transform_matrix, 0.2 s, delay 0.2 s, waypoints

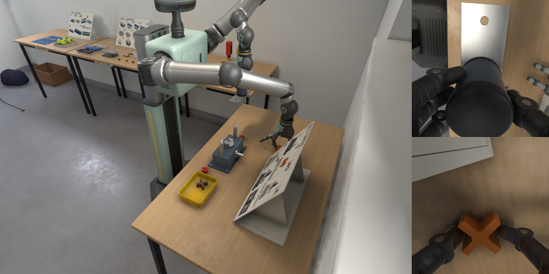R 636 -2 822, 0 0 -100, -98 18 0, 32, tips 0 -26 145, 23 103 129, 0 24 146, -23 100 132. L 373 79 1077, 0 0 -100, 100 0 0, 47, tips 0 32 145, 23 -23 147, 0 -32 146, -23 -22 147. Base. Camera 820 -1002 1625, -42 68 -60, 86 51 -3
right matrix: -0.178 -0.984 -0.003 0.636 -0.984 0.178 0.000 -0.002 0.001 0.002 -1.000 0.822; gripper: 0.032; thumb: 0.000 -0.026 0.145; index: 0.023 0.103 0.129; middle: 0.000 0.024 0.146; ring: -0.023 0.100 0.132
left matrix: 0.000 1.000 -0.002 0.373 1.000 0.000 -0.004 0.079 -0.004 -0.002 -1.000 1.077; gripper: 0.047; thumb: 0.000 0.032 0.145; index: 0.023 -0.023 0.147; middle: 0.000 -0.032 0.146; ring: -0.023 -0.022 0.147
base: 0.000 0.000 0.000

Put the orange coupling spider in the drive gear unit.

right matrix: -0.178 -0.984 -0.002 0.635 -0.984 0.178 0.000 -0.002 0.001 0.002 -1.000 0.822; gripper: 0.017; thumb: 0.000 -0.017 0.145; middle: 0.000 0.015 0.146; ring: -0.023 0.103 0.129
left matrix: 0.004 1.000 0.000 0.373 1.000 -0.004 -0.002 0.079 -0.002 0.000 -1.000 1.080; gripper: 0.033; thumb: 0.000 -0.003 0.130; index: 0.023 -0.002 0.139; middle: 0.000 -0.009 0.139; ring: -0.023 -0.002 0.139
